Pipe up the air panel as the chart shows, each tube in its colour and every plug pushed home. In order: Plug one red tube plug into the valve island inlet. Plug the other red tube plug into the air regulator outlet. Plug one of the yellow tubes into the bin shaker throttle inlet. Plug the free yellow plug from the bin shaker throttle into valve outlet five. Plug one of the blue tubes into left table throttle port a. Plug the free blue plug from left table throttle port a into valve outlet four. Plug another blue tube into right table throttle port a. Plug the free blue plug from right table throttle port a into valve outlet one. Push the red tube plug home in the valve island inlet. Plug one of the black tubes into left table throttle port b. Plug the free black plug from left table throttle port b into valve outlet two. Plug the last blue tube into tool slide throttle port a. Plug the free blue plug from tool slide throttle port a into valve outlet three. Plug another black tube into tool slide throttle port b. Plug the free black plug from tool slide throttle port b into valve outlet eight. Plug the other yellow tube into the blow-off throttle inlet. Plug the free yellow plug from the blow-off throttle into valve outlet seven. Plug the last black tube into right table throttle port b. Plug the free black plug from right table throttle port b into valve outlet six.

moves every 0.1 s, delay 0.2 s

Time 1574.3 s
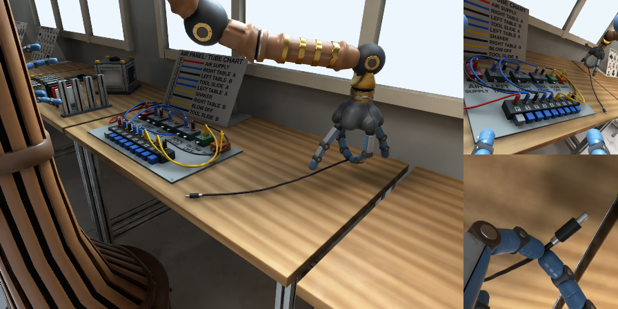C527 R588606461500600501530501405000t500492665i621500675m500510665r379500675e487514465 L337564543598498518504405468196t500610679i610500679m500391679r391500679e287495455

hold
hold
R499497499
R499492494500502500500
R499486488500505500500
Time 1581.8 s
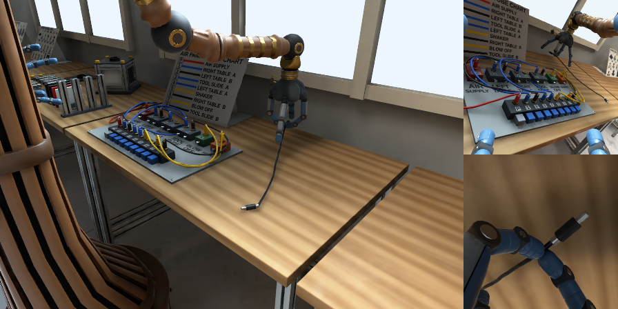C527 R551609532499600500595501468000t500492665i621500675m500510665r379500675e462521482 L337564544598498518504405468196t500610679i610500679m500391679r391500679e287495455

R493513506501498500500
R494512504500498500500
R495510503500498500500
R496508502
R497505501501499500500
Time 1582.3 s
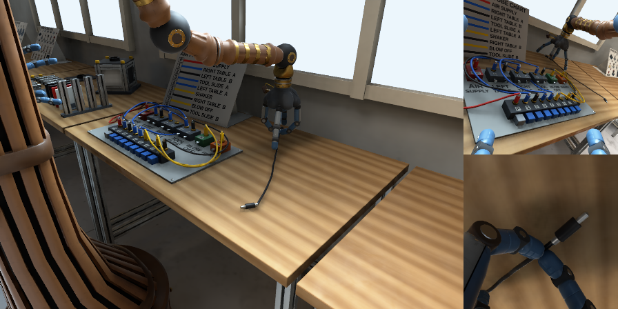C527 R547617535500600500596500473000t500492665i621500675m500510665r379500675e462521483 L337564543598498518504405468196t500610679i610500679m500391679r391500679e287495455

R499502499
hold
hold
R499499500
Rr500500499
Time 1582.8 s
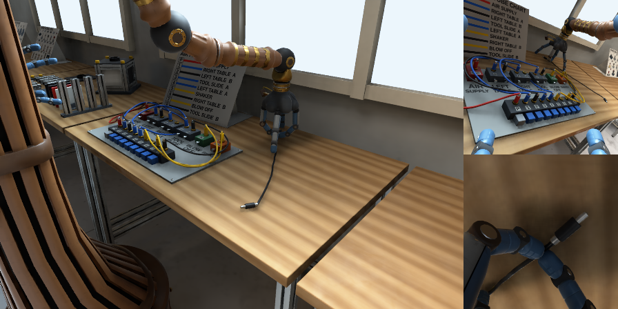C527 R546620536499600501597501475000t500492665i621500675m500510665r379500675e462521483 L337564543598498518504405468196t500610679i610500679m500391679r391500679e287495455

Rt500502496i507500496m500495495r493500496
Rt500496498i516500490m500502497r484500490
Rt500492498i523500485m500507498r480500487
Rt500492499i519500487m500508499r484500489
Rt500494500i511500491r488500491
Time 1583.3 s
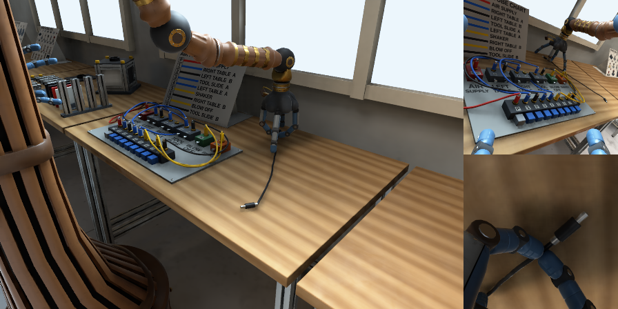C527 R546620536499600501597501475000t500490664i627500671m500510664r373500671e462521483 L337564544598498518504405468196t500610679i610500679m500391679r391500679e287495455

hold
hold
hold
hold
hold
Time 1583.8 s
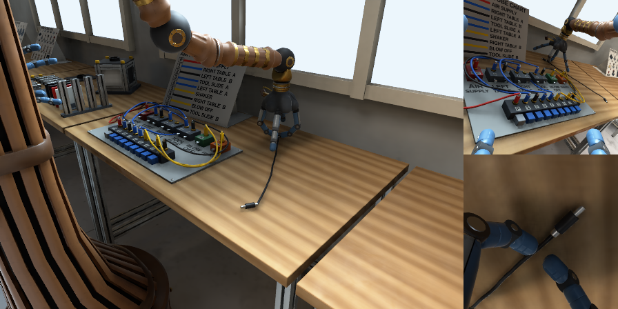C527 R546620536499600501597501475017t500482663i646500657m500518663r355500659e462521483 L337564543598498518504405468196t500610679i610500679m500391679r391500679e287495455

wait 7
R500499498
hold
hold
hold
R500496499
R499491499
R499487499
R499485498
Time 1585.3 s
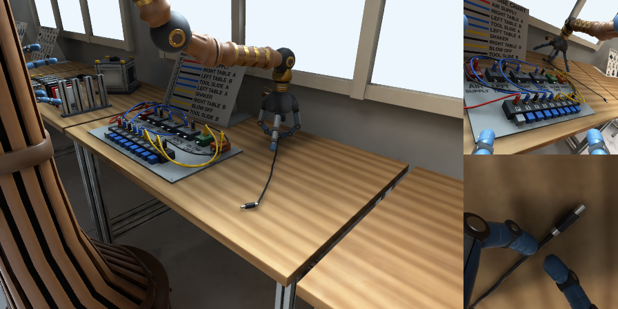C527 R546619536500600501597501475017t500482663i646500657m500518663r355500659e462521483 L337564543598498518504405468196t500610679i610500679m500391679r391500679e287495455

R499486496500497500500
R498489495500494500500
R498490493500490500500
R497490491500486500500
R495491487499484500500
